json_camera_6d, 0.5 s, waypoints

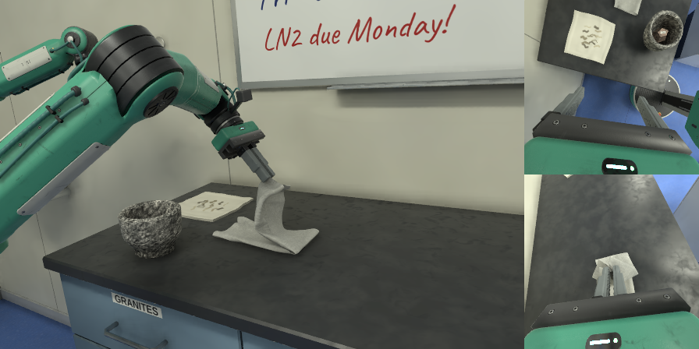R 8 0 897, 60 78 -18, -55 25 -79, 7. L -387 -139 1106, 35 93 10, -45 26 -85, 100. Camera 1228, -8 -96 -26
{"right": {"position": [0.008, 0.000, 0.897], "rotation": [0.574, -0.576, -0.583, -0.554, 0.251, -0.793], "gripper": 0.007}, "left": {"position": [-0.387, -0.139, 1.106], "rotation": [0.823, -0.252, -0.509, -0.450, 0.259, -0.855], "gripper": 0.100}}

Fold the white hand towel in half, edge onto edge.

{"right": {"position": [-0.042, 0.057, 0.949], "rotation": [0.480, -0.683, -0.550, -0.554, 0.250, -0.794], "gripper": 0.005}, "left": {"position": [-0.388, -0.139, 1.107], "rotation": [0.823, -0.252, -0.510, -0.450, 0.259, -0.855], "gripper": 0.100}}
